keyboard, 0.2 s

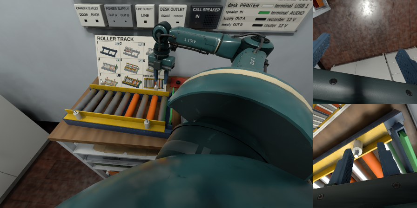R 22 326 494, 0 100 0, 88 0 -47, 40. L -526 199 -134, 0 100 0, -57 0 -82, 110. Base. Head -56 45. Camera 456, 0 71 71, 100 0 0

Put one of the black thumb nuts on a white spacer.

R> d51 r2 w13 e13
